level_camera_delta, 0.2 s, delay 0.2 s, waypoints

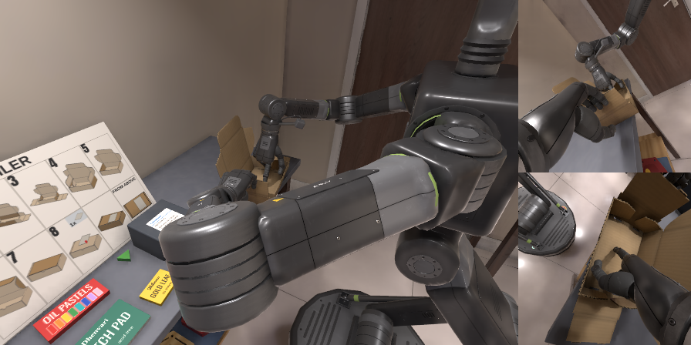R 64 526 846, 27 86 43, -46 51 -73, 3, tips 54 74 96, 27 144 97, 5 40 64, -10 37 59, -24 37 54. L -23 475 612, 17 83 53, -25 56 -79, 42, tips 15 -18 124, 21 -76 125, 4 -75 126, -12 -76 122, -28 -78 109. Base. Camera 1364, 1 55 84, 100 -1 0

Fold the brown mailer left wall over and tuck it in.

R503506503504500498499t501500499i499498503m500500500r500499500l500499500 L506493518499500500501t500500500i500500500m501500500r500500499l500500500 B500500500
